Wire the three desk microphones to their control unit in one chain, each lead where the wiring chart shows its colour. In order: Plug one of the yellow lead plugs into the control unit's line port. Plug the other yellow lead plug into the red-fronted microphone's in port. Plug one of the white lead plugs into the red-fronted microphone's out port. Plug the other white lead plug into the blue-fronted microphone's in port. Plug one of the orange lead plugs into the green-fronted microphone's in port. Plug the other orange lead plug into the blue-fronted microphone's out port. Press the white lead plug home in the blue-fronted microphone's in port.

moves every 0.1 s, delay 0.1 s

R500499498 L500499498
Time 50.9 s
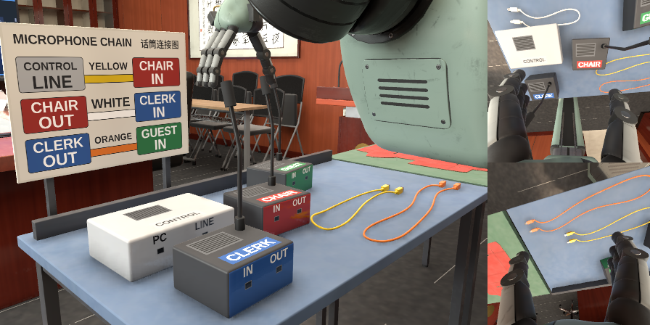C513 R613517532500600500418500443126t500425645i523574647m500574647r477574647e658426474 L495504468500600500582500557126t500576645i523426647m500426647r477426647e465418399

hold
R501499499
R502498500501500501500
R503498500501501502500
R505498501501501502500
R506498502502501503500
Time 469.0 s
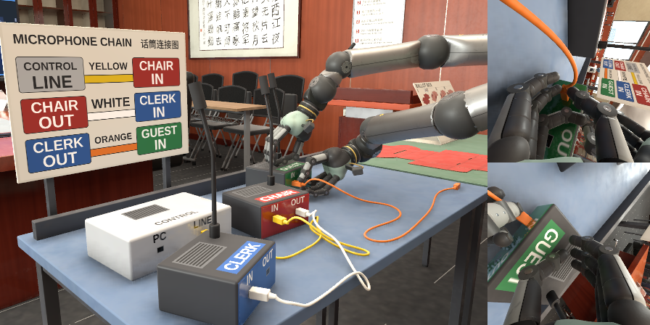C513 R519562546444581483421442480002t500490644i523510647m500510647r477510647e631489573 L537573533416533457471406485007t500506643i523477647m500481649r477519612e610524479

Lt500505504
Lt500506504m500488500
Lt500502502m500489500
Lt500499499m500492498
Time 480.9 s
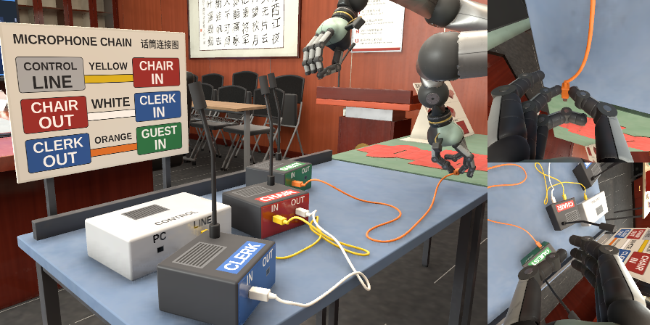C513 R543501529456578456426441469004t500488645i523510647m500510647r477510647e644459588 L647570554540591513430521568009t500508644i523457648m500482648r477519612e598494475

Lt500491496i500514499
Li500511500
Li500507500
hold
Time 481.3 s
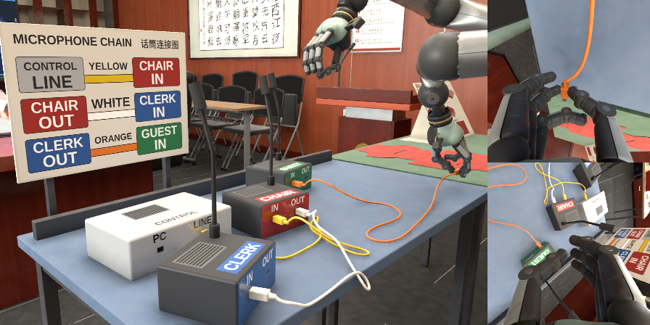C513 R543501529456578456426441469004t500488645i523510647m500510647r477510647e644459588 L646570554540591513430521568008t500507644i523473647m500481648r477519612e598494475

hold
Lt500496498
Lt500495496
Lt500493495
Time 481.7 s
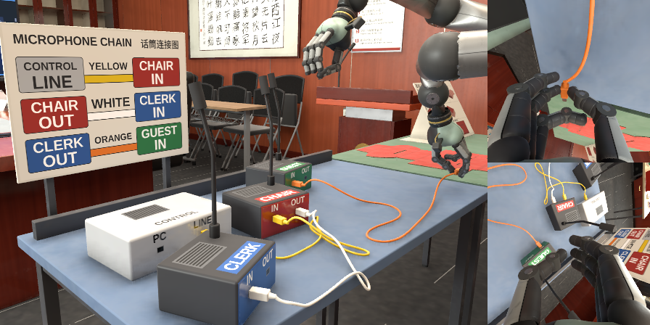C513 R543501529456578456426441469004t500488645i523510647m500510647r477510647e644459588 L646570554540591513430521568008t500507644i523477647m500481648r477519612e598494475

Lt500492494
Lt500491494
Lt500490495
hold
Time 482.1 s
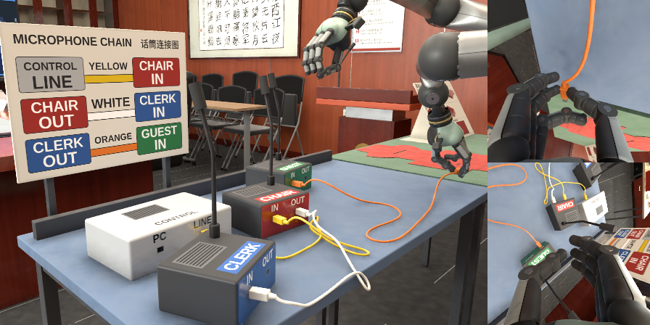C513 R543501529456578456426441469004t500488645i523510647m500510647r477510647e644459588 L647570554540591513430521568007t500505641i523477647m500480648r477519612e598494475

hold
hold
L492496500500499500500
L482492500500498500500
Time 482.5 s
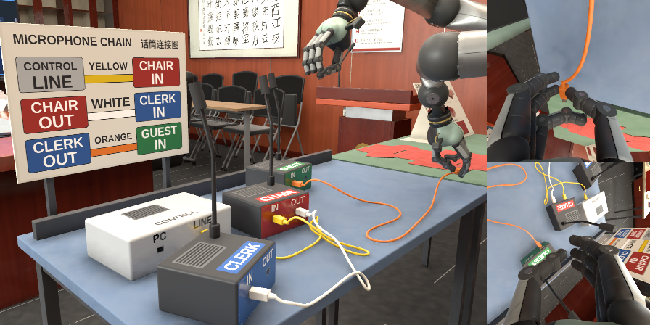C513 R543501529456578456426441469004t500488645i523510647m500510647r477510647e644459588 L646570554540591513430521568007t500503641i523477647m500479648r477519612e598494475

L472487502500496500500
L464483503500495500500
L460481503500494500500e497476493
L461482504500494500500e497474496
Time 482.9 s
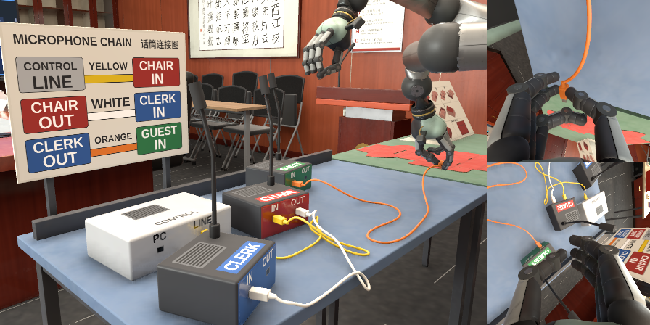C513 R543501529456578456426441469004t500488645i523510647m500510647r477510647e644459588 L633565556539591516425521563007t500503641i523477647m500479648r477519612e596490472

L467485504500495501500e499483499
L476489503500496501500e499491500
L488494501e500496501
Le500499500
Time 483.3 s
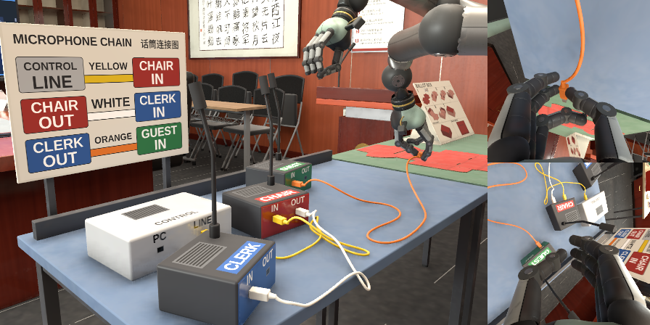C513 R543501529456578456426441469004t500488645i523510647m500510647r477510647e644459588 L620559558537591518421521558007t500503641i523477647m500479648r477519612e595482471

L500499499
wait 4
R501498499
R501497499 L501497499
hold
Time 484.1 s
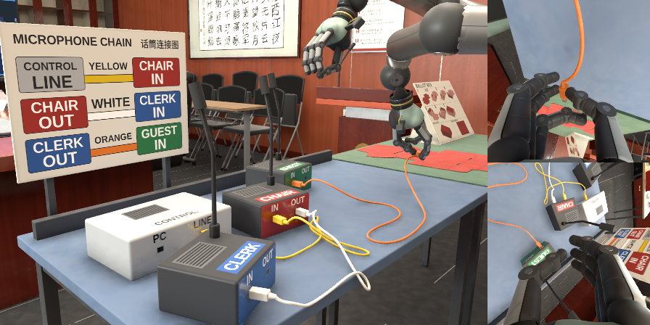C513 R543501529456578456426441469004t500488645i523510647m500510647r477510647e644459588 L619559558537591518421521558007t500503641i523477647m500479648r477519612e596481471

hold
hold
B500500502
B502502510
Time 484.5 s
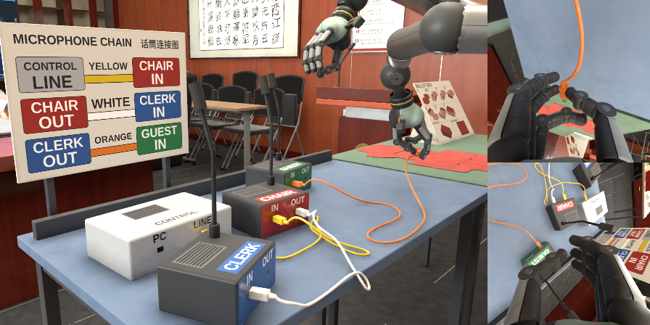C513 R543501529456578456426441469004t500488645i523510647m500510647r477510647e644459588 L619558558537591518421521558007t500503641i523477647m500479648r477519612e596481471

B505506522
B507510535
L499499496501500499500 B509512546
B512515556
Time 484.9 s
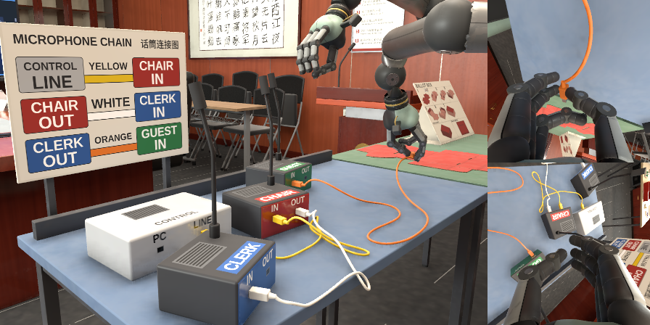C513 R537501514460578452429440463004t500488645i523510647m500510647r477510647e635459581 L610558549536591521417521551007t500503641i523477647m500479648r477519612e594481462

B513517564
B514519570
B514520576
L501499498 B514520576
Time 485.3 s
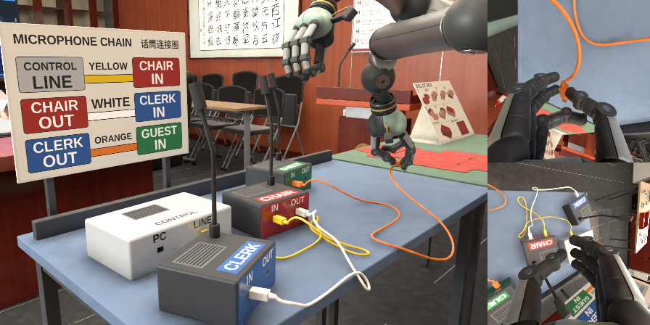C513 R526501474470578445437441450004t500488645i523510647m500510647r477510647e610459561 L591558522531591528408521534007t500503641i523477647m500479648r477519612e592481435

B514520575
B514519571
B513517565
B511514555
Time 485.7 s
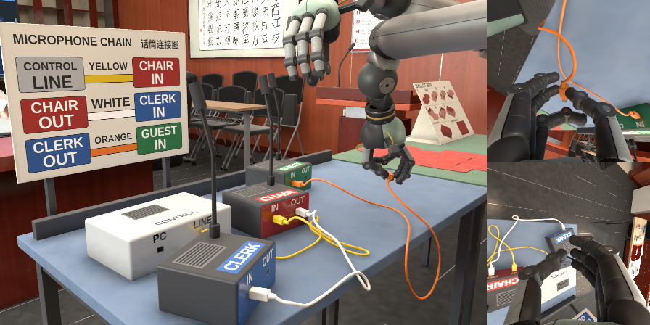C513 R524501427483578440450441437004t500488645i523510647m500510647r477510647e586459530 L576558488524591534403521513007t500503641i523477647m500479648r477519612e597481404

B509512546
B507509535
B504506521
B502502509
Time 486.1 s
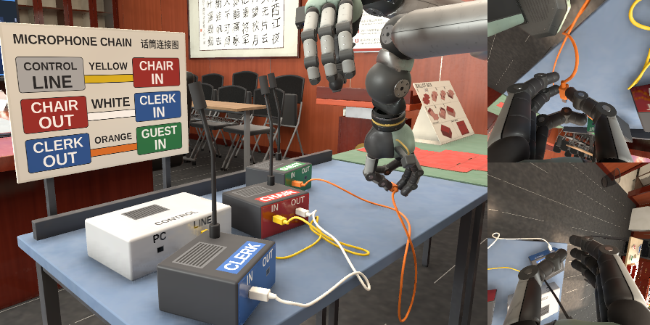C513 R527501400490578439459441431004t500488645i523510647m500510647r477510647e574459508 L571558468520591537402521501007t500503641i523477647m500479648r477519612e603481385

hold
hold
hold
hold
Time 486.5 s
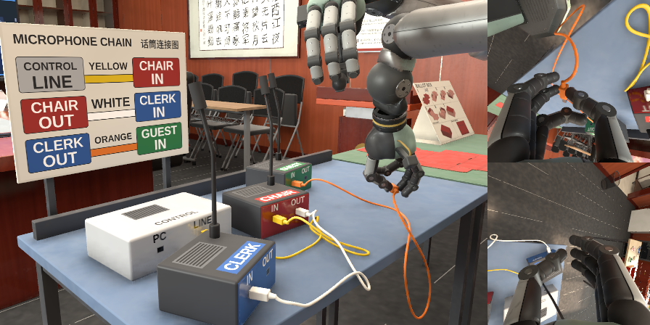C513 R527501399491578438459440431004t500488645i523510647m500510647r477510647e573459506 L571558467519591537402521500007t500503641i523477647m500479648r477519612e604481383

hold
hold
hold
hold
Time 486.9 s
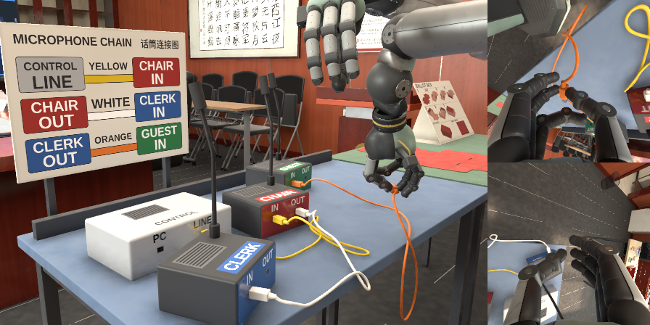C513 R527501399491578438459441431004t500488645i523510647m500510647r477510647e573459506 L571558467519591537402521500007t500503641i523477647m500479648r477519612e604481383

hold
hold
hold
hold
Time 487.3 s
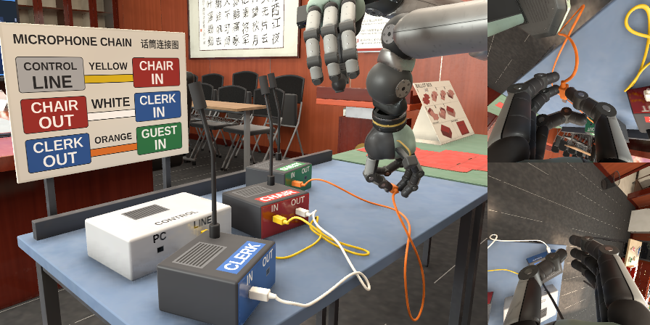C513 R527501399491578438459441431004t500488645i523510647m500510647r477510647e573459506 L571558467519591537402521500007t500503641i523477647m500479648r477519612e604481383

hold
hold
hold
hold
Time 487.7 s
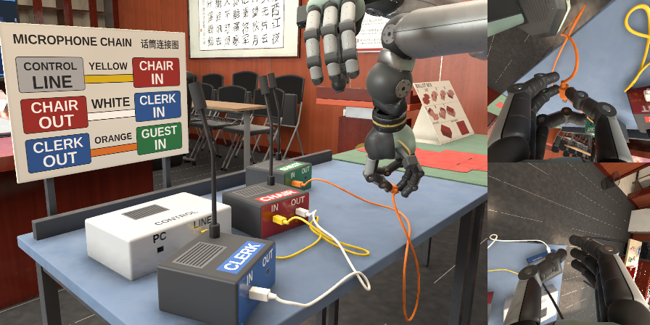C513 R527501399491578438459441431004t500488645i523510647m500510647r477510647e573459506 L571558467519591537402521500007t500503641i523477647m500479648r477519612e604481383

hold
hold
hold
hold
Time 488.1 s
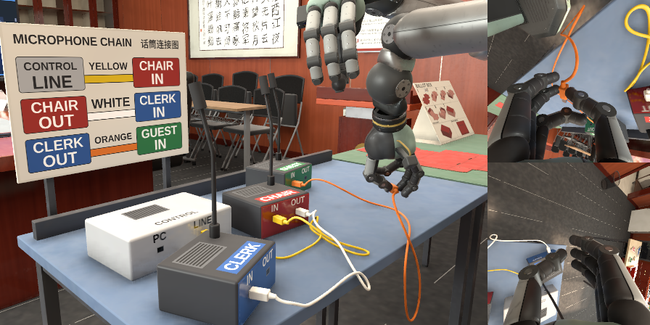C513 R527501399491578438459441431004t500488645i523510647m500510647r477510647e573459506 L571558467519591537402521500007t500503641i523477647m500479648r477519612e604481383

hold
L498497497500500504500
L495494493501500507500
L493491489502501511500
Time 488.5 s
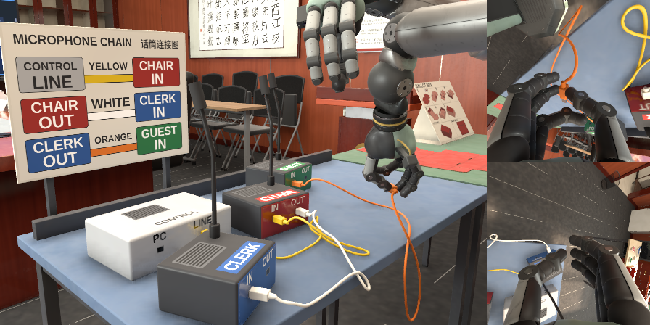C513 R527501399491578438459441431004t500488645i523510647m500510647r477510647e573459506 L570558466516591537402517500007t500503641i523477647m500479648r477519612e604481382

L491490487502501515500
L489490485502501517500
L488490484502501518500
L487489484502501518500
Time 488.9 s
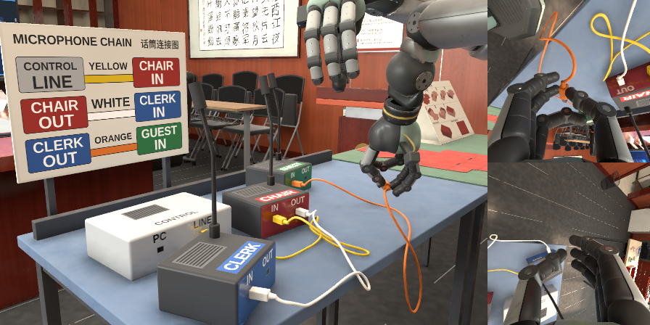C513 R527501399491578438459441431004t500488645i523510647m500510647r477510647e573459506 L565554461496591540400495502007t500503641i523477647m500479648r477519612e607479371

L487489484502501518500
L487489485502501518500
L487488485502501518500
L488488485502501518500
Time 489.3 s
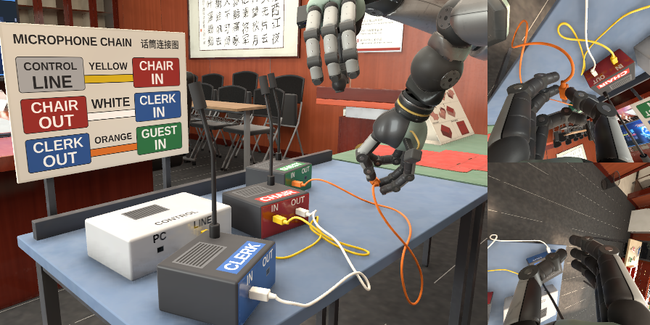C513 R527501399491578438459441431004t500488645i523510647m500510647r477510647e573459506 L558549454472586543405468503007t500503641i523477647m500479648r477519612e611479359

L488489485502501519500
L487490485502501519500
L487490486502500518500
L488493487501497518500
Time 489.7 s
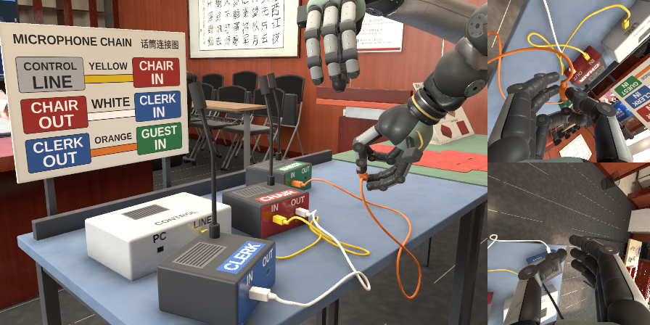C513 R527501399491578438459441431004t500488645i523510647m500510647r477510647e573459506 L551544448451574546418443503007t500503641i523477647m500478648r477519612e617481348

L491497489499494517500e509510489
L492501490498492516500e505511494
L493503491499491515500e504513496
L494504490499490516500e504519496
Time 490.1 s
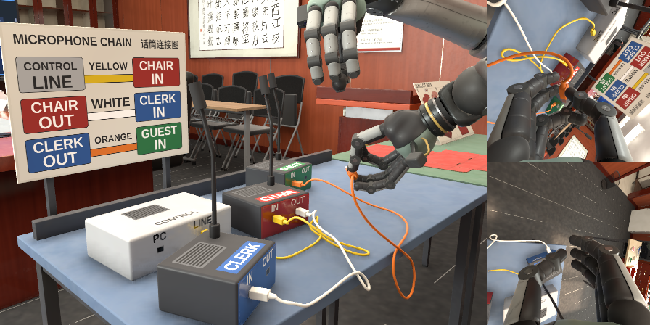C513 R527501399491578438459441431004t500488645i523510647m500510647r477510647e573459506 L546544443430559540434425496007t500503641i523477647m500478648r477519612e621485343

L493502490498490516500e502518498
L493505489498489515500e500516502
L493506489498489513500e498514505
L492509486497487509500e495514509
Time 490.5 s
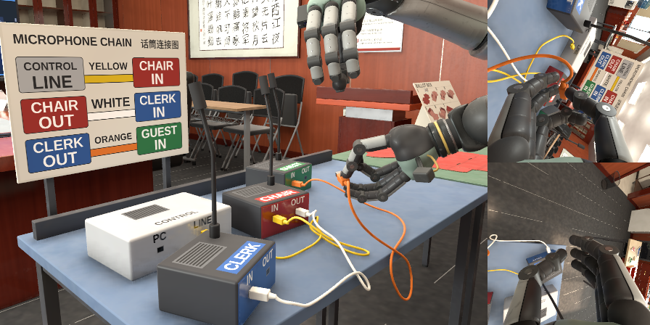C513 R527501399491578438459441431004t500488645i523510647m500510647r477510647e573459506 L542545438414543526453412490007t500503641i523477647m500478648r477519612e622492342

L491509483496484505500e492514512
L490509482496483502500e492518513
R501500501 L488509483496483500500
R497506501501501501500 L488510481496482500500
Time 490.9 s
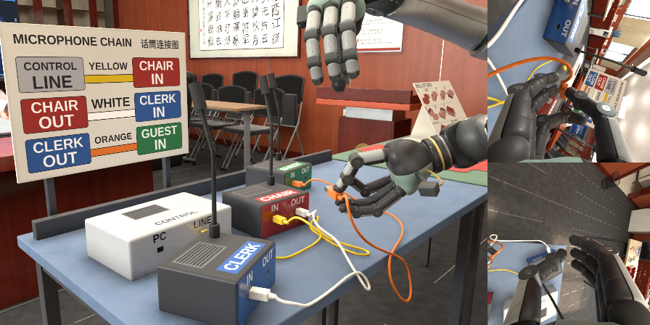C513 R527501399491578438459441431004t500488645i523510647m500510647r477510647e573459506 L537550429408538503462409485007t500503641i523477647m500478648r477519612e620499346

R492513501502503502500 L490511481496482500500
R487521501504504503500 L489511481496482500500
R482528503505505504500 L488512481495481500500
R478534505506507504500 L488511481495482500500
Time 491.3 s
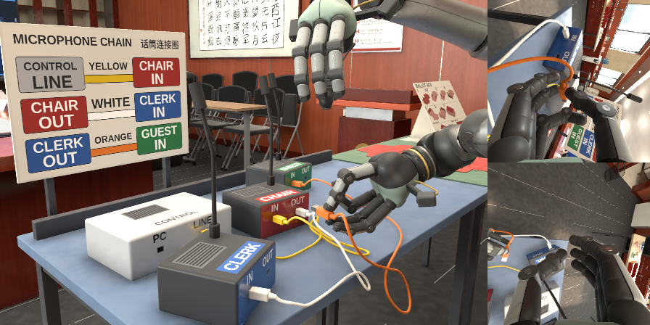C513 R522508399486580442458442430004t500488645i523510647m500510647r477510647e573461504 L532555421411538476466408481007t500503641i523477647m500478648r477519612e619512353

R473538507507509504500 L488511481496482500500
R472538509506509503500 L488510482496482500500
R471539512506510503500 L488510482496482500500
R471540512506511503500 L488509481496482500500
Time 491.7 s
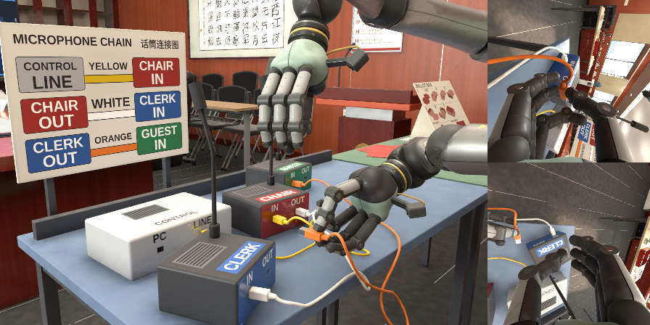C513 R510525403475585453451447431004t500488645i523510647m500510647r477510647e572466498 L526560412421536450471407478007t500503641i523477647m500478648r477519612e616520363

R472541509505513502500e502516477 L488510482496483500500
R474542508504514502500e502520474 L489513486497487501500
R476539508503513502500e503522473 L492515491498493501500
R483535506502510501500e504522475 L495514496499497500500
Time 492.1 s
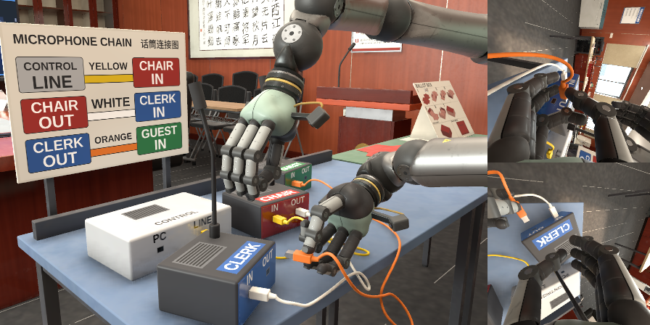C513 R497543408466587465440451437004t500488645i523510647m500510647r477510647e572474490 L521566404434533432477405477007t500503641i523477647m500478648r477519612e613523375

R489531503502507501500 L497513501
R496524501 L498510502
R500519501 L498508502
R501514501
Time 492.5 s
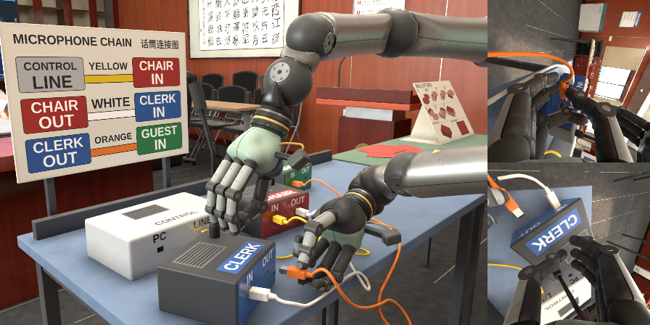C513 R492556409462588470435452441004t500488645i523510647m500510647r477510647e573482483 L519571404435532431477405477007t500503641i523477647m500478648r477519612e613524379

R502511500 L501500501
R502506500
hold
hold
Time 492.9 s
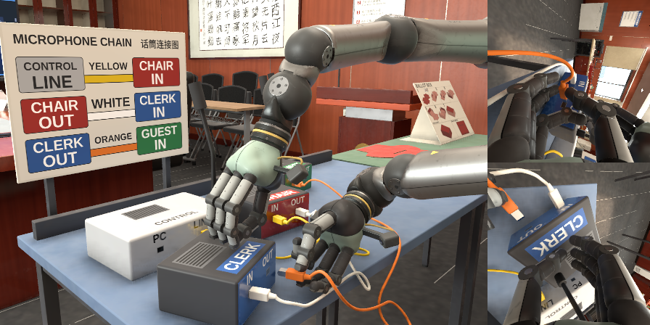C513 R492561409462587470435451441004t500488645i523510647m500510647r477510647e573485482 L519572405435532431477405477007t500503641i523477647m500478648r477519612e613524380

hold
hold
R502499500
hold
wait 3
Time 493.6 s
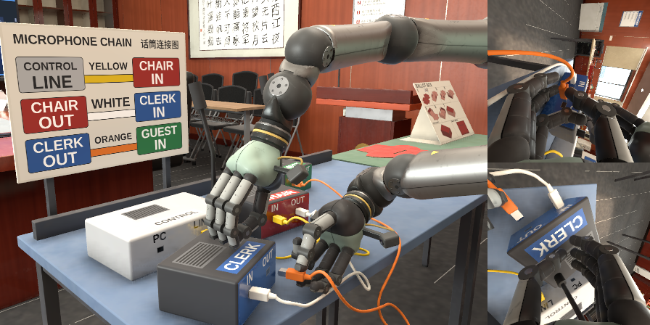C513 R492561409462587470435451441004t500488645i523510647m500510647r477510647e573485482 L519572405435532431477405477007t500503641i523477647m500478648r477519612e613524380

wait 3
R502503501 L498501501499501501500
R502506502 L494502503
R502508501 L493502504498501501500
R502508501 L495502505498502501500
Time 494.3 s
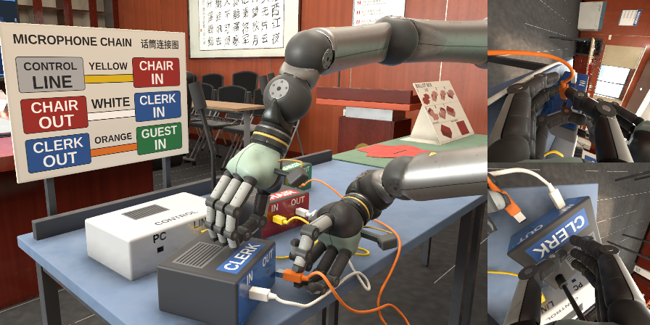C513 R492562409462587470435451441003t500489645i523510647m500510647r477510647e573486482 L517572405434531431477405478007t500503641i523477647m500478648r477519612e612524382

R501508500t500498501 L497501502
Rt500496502
Rt500495503
Rt500494504
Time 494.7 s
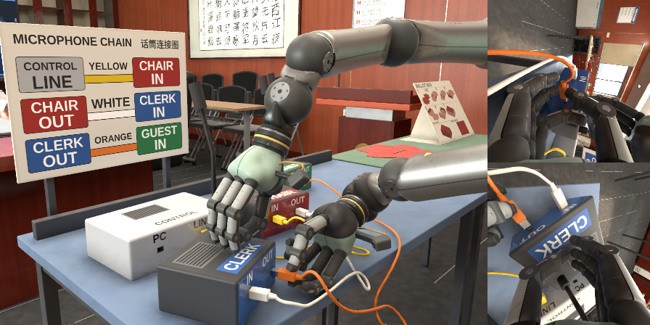C513 R492563409462587469435451441000t500492643i523510647m500510647r477510647e573487482 L516573407433529432478404481007t500503641i523477647m500478648r477519612e611523384

Rt500493504
Rt500492504
Rt500491504
hold
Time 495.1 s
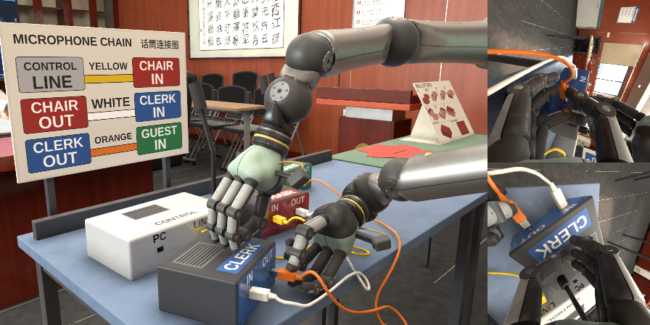C513 R492562409462587469435451441001t500492643i523510647m500510647r477510647e573487482 L516573406433529432478404480007t500503641i523477647m500478648r477519612e611523384

Rt500490505 L499500499
Rt500490505 L499501499
Rt500489505
hold
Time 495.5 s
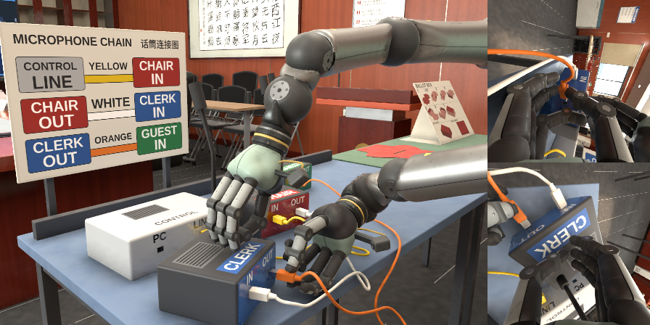C513 R492562409462587469435451441001t500491644i523510647m500510647r477510647e573487482 L515573406433529432478404480007t500503641i523477647m500478648r477519612e611523385

Rt500489504
Rt500488504
hold
L500499500
Rt500487505 L500499501
L499500502
hold
L499500501
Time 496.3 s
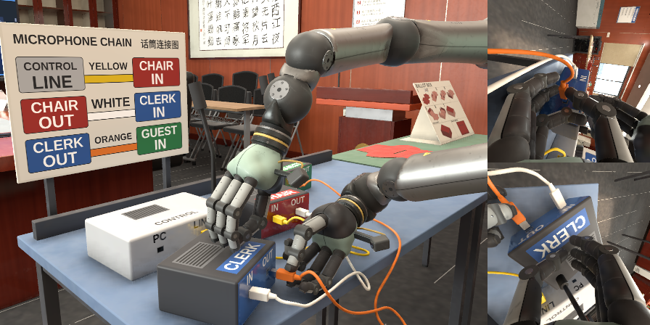C513 R492562409462587469435451441002t500490644i523510647m500510647r477510647e573486482 L515573407433529432478404480007t500503641i523477647m500478648r477519612e611523385

Rt500486505 L498500500
L498500501
Rt500486504
hold
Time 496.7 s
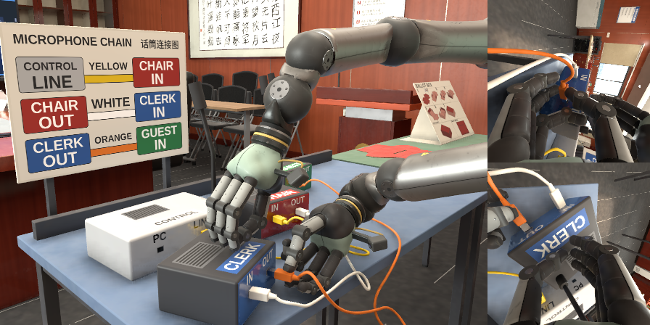C513 R492562409462587469435451441003t500489645i523510647m500510647r477510647e573486481 L515573407433529432478404481007t500503641i523477647m500478648r477519612e611523386

Rt500486504
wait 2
L499500500
L499499499
L499499499
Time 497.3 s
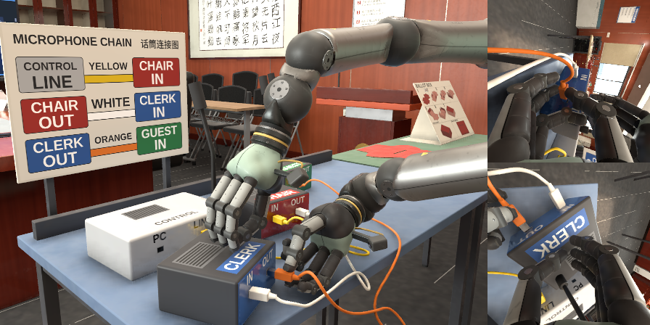C513 R492562409462587469435451441003t500489644i523510647m500510647r477510647e573486481 L515573407433529432478404481007t500503641i523477647m500478648r477519612e611523386

L498499499
hold
L499499500
hold
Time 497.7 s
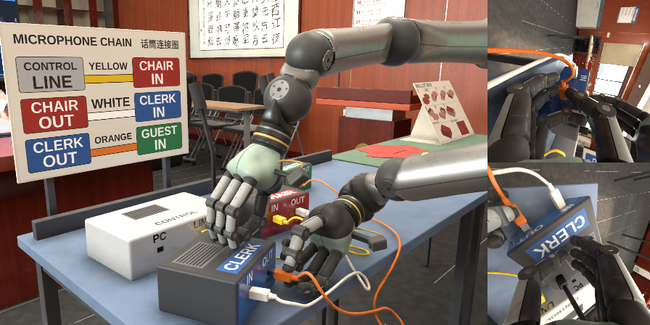C513 R492562409462587469435451441003t500489644i523510647m500510647r477510647e573486481 L514573407433529432478404481007t500502641i523477647m500478648r477519612e611523386

Rt500487505
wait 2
L500500500
Rt500487504 L501500499
L501499498
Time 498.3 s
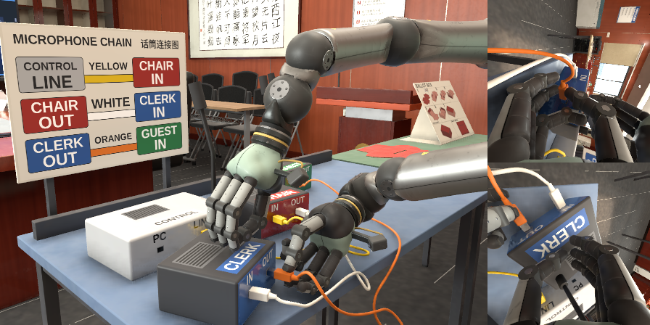C513 R492562409462587469435451441003t500489645i523510647m500510647r477510647e573486481 L515573407433529432478404481007t500502641i523477647m500478648r477519612e611523386

hold
L500499498
L499500499
Rt500488505
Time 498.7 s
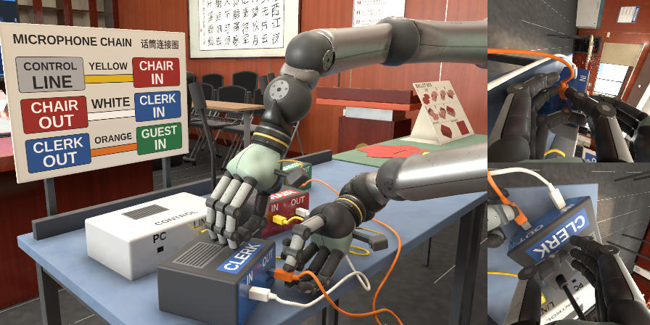C513 R492562409462587469435451441003t500489644i523510647m500510647r477510647e573486481 L515573406433529432478404480007t500502641i523477647m500478649r477519612e611523385

hold
hold
Rt500488504
hold
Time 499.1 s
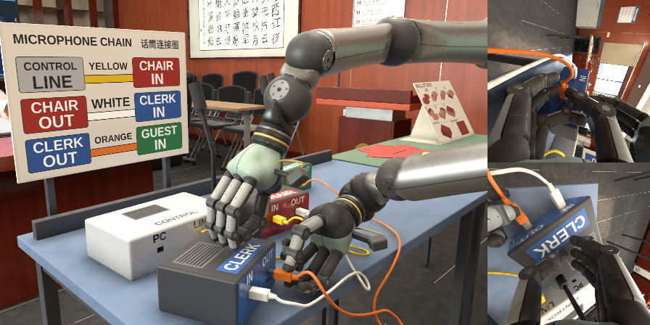C513 R492562409462587469435451441003t500489645i523510647m500510647r477510647e573486482 L514573406433529432478404480007t500502641i523477647m500478649r477519612e611523385

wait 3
L501499500
hold
L501499500
hold
